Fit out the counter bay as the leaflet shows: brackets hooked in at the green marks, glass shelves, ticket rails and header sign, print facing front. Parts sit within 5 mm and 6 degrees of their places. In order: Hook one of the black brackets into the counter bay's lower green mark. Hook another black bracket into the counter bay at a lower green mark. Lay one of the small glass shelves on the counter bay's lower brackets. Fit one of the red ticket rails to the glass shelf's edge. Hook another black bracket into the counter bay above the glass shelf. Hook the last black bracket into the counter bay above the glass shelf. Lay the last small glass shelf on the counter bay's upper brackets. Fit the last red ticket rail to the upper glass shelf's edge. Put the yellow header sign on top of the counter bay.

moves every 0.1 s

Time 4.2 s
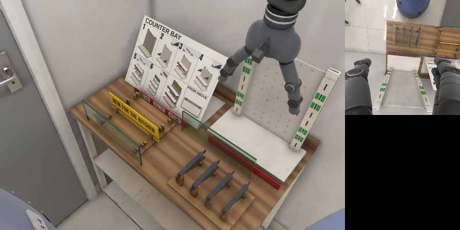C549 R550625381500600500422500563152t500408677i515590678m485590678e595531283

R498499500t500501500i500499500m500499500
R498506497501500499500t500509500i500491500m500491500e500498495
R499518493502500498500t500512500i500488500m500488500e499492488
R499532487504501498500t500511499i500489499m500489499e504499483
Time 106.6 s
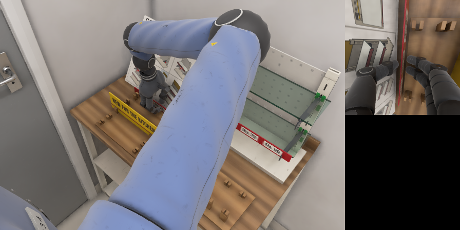C549 R483725461514598515436521426018t500479677i515520678m485520678e531588374

hold
hold
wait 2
R499499500
Rt500504500i500496500m500496500
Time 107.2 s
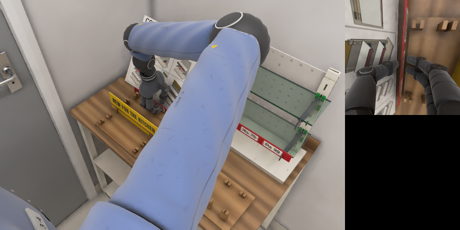C549 R483725461514598516436521426018t500479677i515520678m485519678e531590374

Rt500505500i500495500m500495500
Rt500505500i500495500m500495500
Rt500505500i500495500m500495500
Rt500505500i500495500m500495500
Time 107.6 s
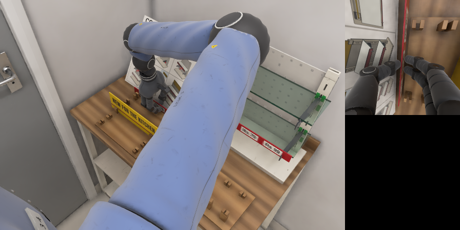C549 R483725461514598516436521426006t500485677i515514678m485514678e531590374

Rt500505500i500495500m500495500
Rt500505500i500495500m500495500
Rt500501500i500499500m500499500
Rt500508496i500494497m500494497
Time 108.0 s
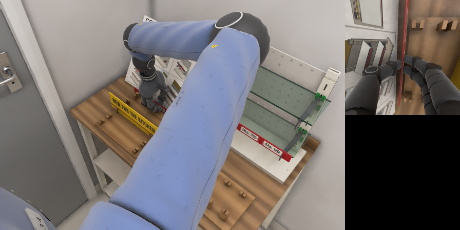C549 R483725461514598516436521426001t500488677i515511679m485511679e531589374

Rt500515492i500488494m500488494
Rt500520489i500484492m500484492
hold
R500497499500500501500
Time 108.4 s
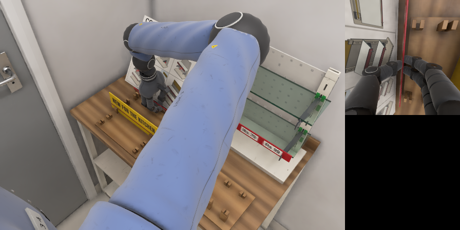C549 R483725461514598516436521426000t500490676i515510677m485510678e531590374

R501488501497500503500
R502477502493500506500
R501466502490500509500
R503459500489501511500
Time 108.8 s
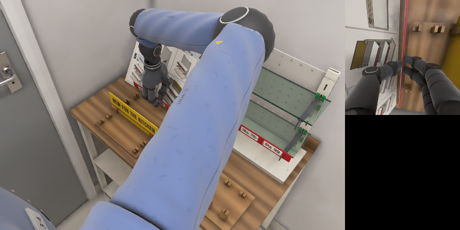C549 R483716462505600505435507424000t500490676i515510677m485510678e533586373

R508455491491501509500
R515456479494500506500
R521457469496500503500e531471480
R523458466
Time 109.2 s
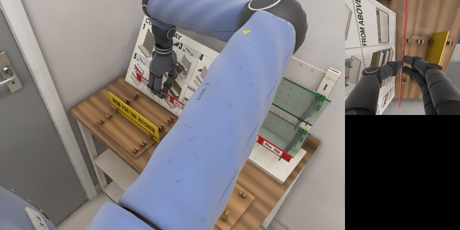C549 R490698453497600498434497425000t500490676i515510677m485510677e543576367

R524459464
R524461464e531465471
R526461466e525456470
R527463466e525463469
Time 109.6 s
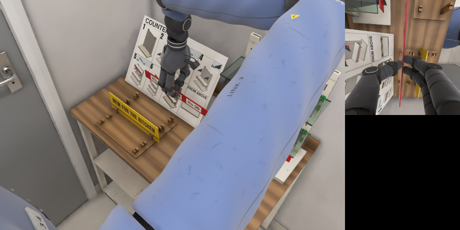C549 R501682439498600498434497425000t500490676i515510677m485510677e557560355

R529466467e527474468
R530469469498500501500e527480468
R532469470e526481467
R534468470e525480465
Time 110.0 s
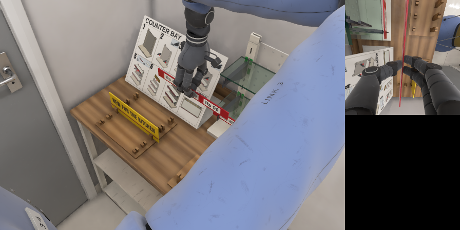C549 R515669426497600497434496425000t500490675i515510677m485510677e569550341

R535467470e522476463
R535466470e514465462
R535466470499500500500e511464461
R536466470e514472460
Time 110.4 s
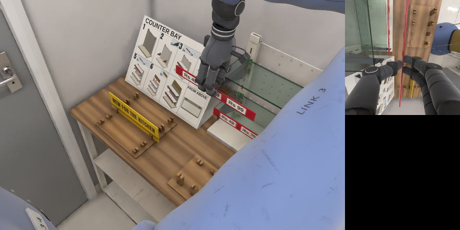C549 R529657415496600497434496425000t500490675i515510677m485510677e577536324

R541469472e517482461
R545470474e516486462
R544475478e512489467
R540480482499500500500e509492474
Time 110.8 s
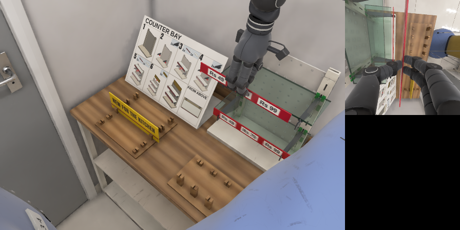C549 R549644404496600497434495425000t500490675i515510677m485510678e584529307

R534490490
R528501496499500500500
R518508502
R510508505
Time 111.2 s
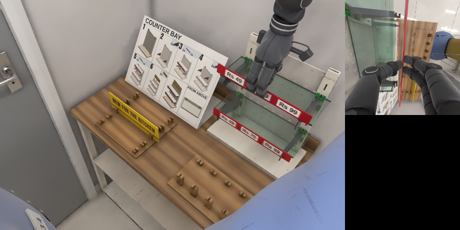C549 R560645403495600496434494425000t500490675i515510677m485510678e587529302

R503505504
hold
hold
hold
